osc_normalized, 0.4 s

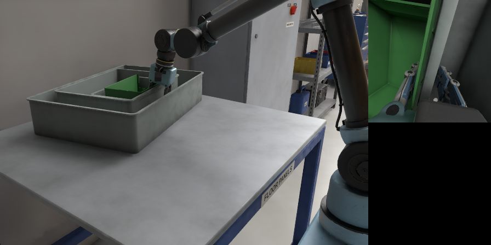R 976 15 54, 21 6 -98, -95 -24 -22, 44. Camera 185 920 448, 55 -75 -36, -81 -59 0

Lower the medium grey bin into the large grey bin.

[0.003, -0.011, 0.453, 0.000, 0.000, 0.000, 0.27]
